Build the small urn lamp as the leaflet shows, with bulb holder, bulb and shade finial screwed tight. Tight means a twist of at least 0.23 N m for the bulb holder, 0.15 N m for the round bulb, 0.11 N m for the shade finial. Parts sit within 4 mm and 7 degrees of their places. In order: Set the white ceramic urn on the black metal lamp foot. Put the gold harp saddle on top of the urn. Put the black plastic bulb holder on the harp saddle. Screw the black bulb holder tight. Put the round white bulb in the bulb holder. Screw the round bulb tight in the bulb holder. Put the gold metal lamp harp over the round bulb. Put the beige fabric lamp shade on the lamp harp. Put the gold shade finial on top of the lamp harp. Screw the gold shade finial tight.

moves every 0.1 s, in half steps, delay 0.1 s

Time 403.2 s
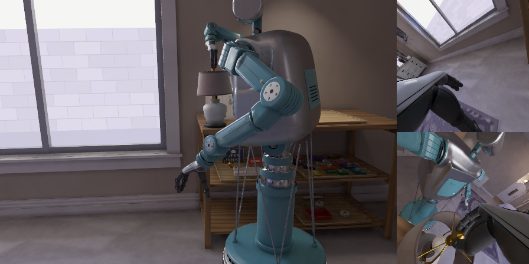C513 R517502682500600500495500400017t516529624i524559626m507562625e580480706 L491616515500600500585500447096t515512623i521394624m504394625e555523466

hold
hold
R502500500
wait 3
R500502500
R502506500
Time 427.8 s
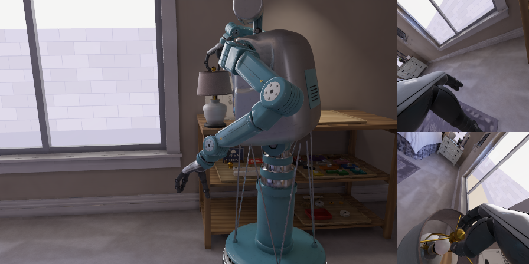C513 R517506683501600501401500515036t515521625i524572626m507572626e609474704 L491615515500600500585500447096t515512623i521394624m504394625e555523466

R498500500498394500500
R498500500498392500500
R500500498500392500500e444494507
R500500498500396500500t500504500i499495500m500497500e434490504
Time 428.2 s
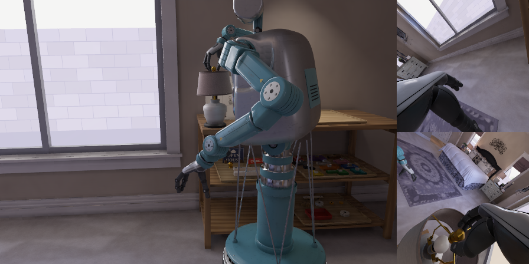C513 R517507683500600500419500442036t515521625i524572626m507572626e602476706 L491616515500600500585500447096t515512623i521394624m504394625e555523466

R500500498500416500500t500506500i499493500m500494500e438492502
R500502500500442500500t500506500i500493500e454494500
R500500500500470500500t500505500i500493500m500494500
Rt500505500i500493500m500494500
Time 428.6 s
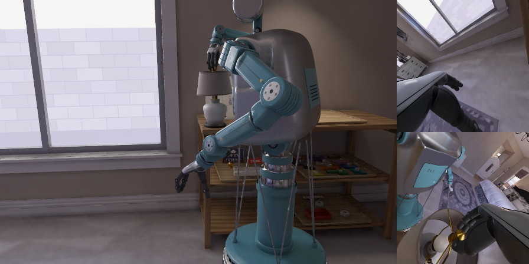C513 R517506683500600500460500409025t515527625i524565626m507567626e592475706 L491615515500600500585500447096t515512623i521394624m504394625e555523466

R500500500500498500500t500500499i500493500m500494500
Ri500498499m500494499
Rt500505499i500496499m500499499
Rt501511498i499496498m499499498
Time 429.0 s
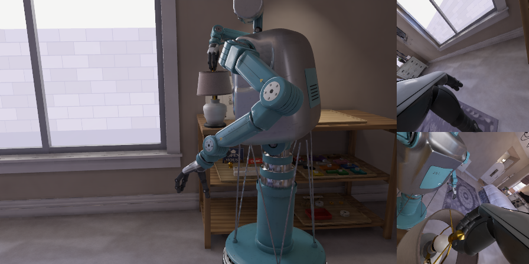C513 R517506682500600499462499408020t515526624i524561626m507561626e592475706 L491616515500600500585500447096t515512623i521394624m504394625e555523466

Rt501514497i499495498m499498498
Rt501510498
R500500500502502500500
R500500500502516500500i499494498
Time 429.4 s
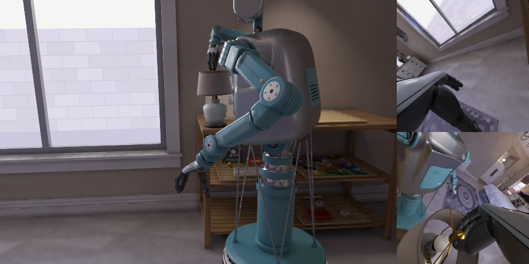C513 R517507682500600500461500408018t515529624i524561626m506562625e592475706 L491616515500600500585500447096t515512623i521394624m504394625e555523466

R500500500500536500500
R500500502500564500500m500496499
R500500502500588500500
R500500502500602500500t502510498i498493499e565500492
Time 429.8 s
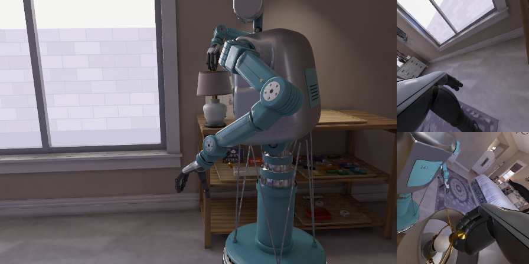C513 R517507683501600501433501426018t514529624i524561626m506562625e601476706 L491616515500600500585500447096t515512623i521394624m504394625e555523466

R499502504500606502500t502511497i498493498m500495498
R499502504500608502500
R501502504500608500500i499492497
R500502502500606500500
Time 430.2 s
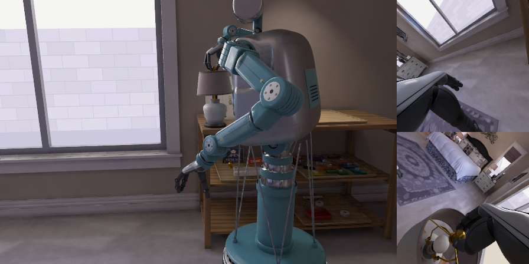C513 R517507683501600501400501493017t515529624i524561626m506562625e608475704 L491615515500600500585500447096t515512623i521394624m504394625e555523466

R498502502500606502500e471454492
R498502502500608502500e450440486
R501502504500608502500e433432480
R500502502500608500500e418432474
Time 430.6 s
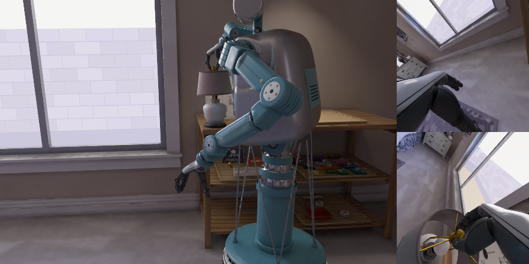C513 R517507684500600500424500565017t515529624i525560626m506561625e599463701 L491616515500600500585500447096t515512623i521394624m504394625e555523466

R502502502500608500500e409434467
R502502500502608500500e408444461
R502502500502608500500e412456459
R502502500500606500500e418468460
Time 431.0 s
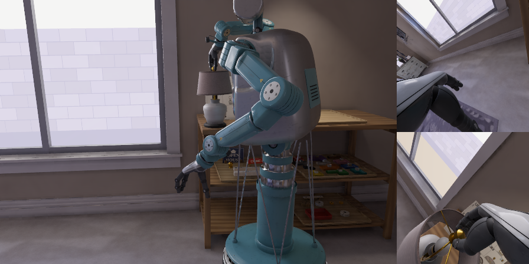C513 R518507684500600500491500600017t515529624i525560625m506561625e581452694 L491616515500600500585500447096t515512623i521394624m504394625e555524466

R502502500500604500500t502510498i498494498m500497499e430464455
R502502500502588500500t501504499i499498499m500499499e447472461
R500502498502564500500t500499500i500501500m500501500e462488475
R500502500500536500500t500499500m500501500
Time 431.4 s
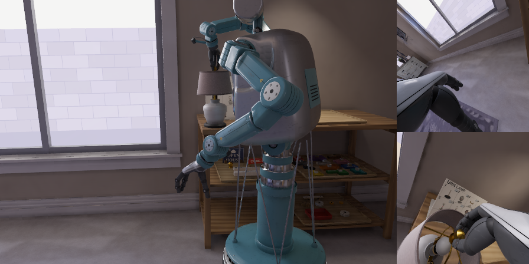C513 R518507684501600501556499583019t514528624i524561625m506562624e569447686 L491616515500600500585500447096t515512623i521394624m504394625e555523466

Rt500499500i500502500m500502500
Rt501498500i500502500m500503500
Rt501496500i500505500m500505500
R498500500500484500500t501492500i500510500m500508501
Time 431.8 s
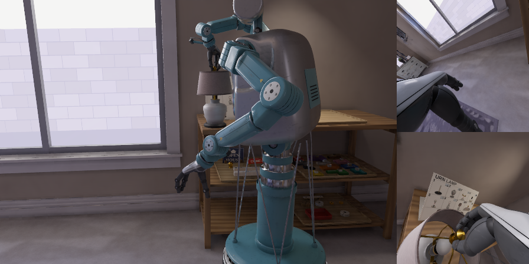C513 R518507684501600501564499577024t514525624i524563625m506564624e568447686 L491616515500600500585500447096t515512623i521394624m504394625e555523466

R498500502500464500500
R498500502500436500500t500499500
R498500500498410500500m500502500
R498498498498396500500e575516535
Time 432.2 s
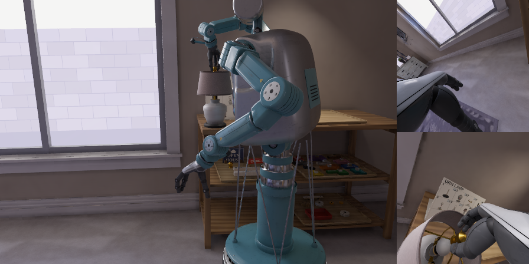C513 R518507684501600501535499594037t515520624i524572625m506571625e575448690 L491616515500600500585500447096t515512623i521394624m504394625e555523466

R500498500500394500500e585526535
R500498498500394500500e586548543
R500498498500394500500e585574550
R500500500498394500500i499500500e584580542
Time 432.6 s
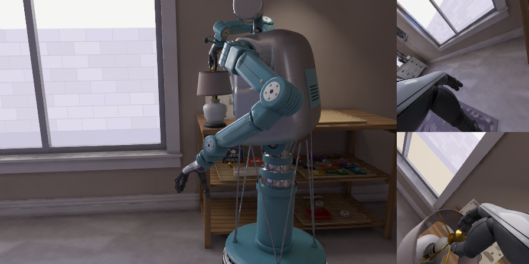C513 R517506684500600501460499591036t515521624i524573625m506572625e593458699 L491615515500600500585500447096t515512623i521394624m504394625e555523466

R502502500498394498500e580576530
R500500500500394500500e571568517
R500500500500394500500
R500500500498394498500
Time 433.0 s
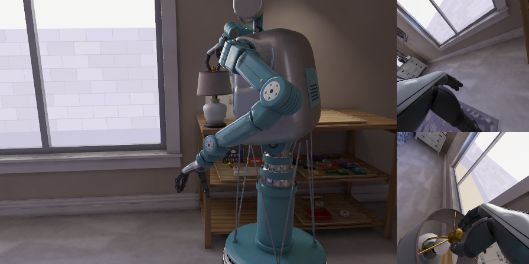C513 R518507683500600501407500538037t515521624i523573625m506572625e607472703 L491616515500600500585500447096t515512623i521394624m504394625e555523466

R500498500498394498500
R500500500498394500500
R500500500498394500500e471502506
R500500500500394500500
